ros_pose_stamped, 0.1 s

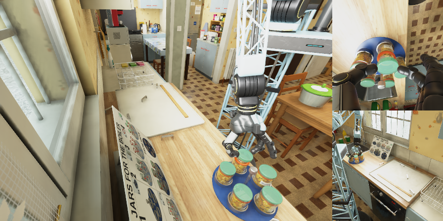R 627 -28 116, 20 25 -95, -54 83 11, 48, tips 0 -37 160, 30 95 176, 0 35 162, -30 95 176. Camera 1113 -154 589, -75 -34 -57, -43 90 2
pose: {position: {x: 0.6266, y: -0.0279, z: 0.1156}, orientation: {x: -0.273, y: 0.948, z: 0.095, w: 0.134}}
gripper: {position: 0.0483}
thumb: {thumb_x: 0.0000, thumb_y: -0.0369, thumb_z: 0.1597}
index: {index_x: 0.0303, index_y: 0.0948, index_z: 0.1761}
middle: {middle_x: 0.0000, middle_y: 0.0347, middle_z: 0.1619}
ring: {ring_x: -0.0303, ring_y: 0.0952, ring_z: 0.1761}

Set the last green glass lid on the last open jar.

pose: {position: {x: 0.6257, y: -0.0299, z: 0.1014}, orientation: {x: -0.273, y: 0.948, z: 0.095, w: 0.134}}
gripper: {position: 0.0335}
thumb: {thumb_x: 0.0000, thumb_y: -0.0324, thumb_z: 0.1585}
middle: {middle_x: 0.0000, middle_y: 0.0267, middle_z: 0.1589}
ring: {ring_x: -0.0303, ring_y: 0.0949, ring_z: 0.1762}
